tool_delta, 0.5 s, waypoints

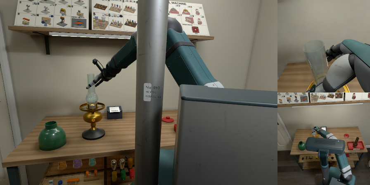R -274 183 923, -76 64 9, 12 0 99, 86, tips 15 -4 125, 21 97 126, 4 97 126. Camera 504, 1 23 97, 100 -2 0

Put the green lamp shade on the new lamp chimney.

R506499490500500500502t500499500i500501500m500501500
